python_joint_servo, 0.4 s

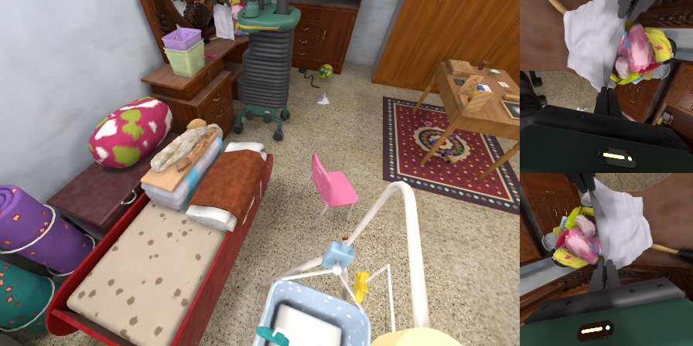R joints -1 45 21 82 -52 86 -133, 530 -241 1091, -10 -68 -73, 10 72 -69, 6. L joints -3 36 40 107 36 28 -5, 386 -219 1091, -10 -68 -73, -10 -72 69, 1. Torso joints 730. Base. Camera -514 2032 1579, 17 -63 -76, -96 -26 1
right.servo_j([-0.023, 0.781, 0.371, 1.437, -0.912, 1.494, -2.324])
right.gripper.move(0.006)
left.servo_j([-0.049, 0.627, 0.703, 1.869, 0.632, 0.494, -0.084])
left.gripper.move(0.001)
torso.move(0.730)
base.move(0.000, 0.000, 0.000)

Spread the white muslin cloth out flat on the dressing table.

right.servo_j([-0.026, 0.761, 0.368, 1.478, -0.936, 1.483, -2.334])
right.gripper.move(0.007)
left.servo_j([-0.036, 0.630, 0.747, 1.898, 0.683, 0.424, -0.097])
left.gripper.move(0.004)
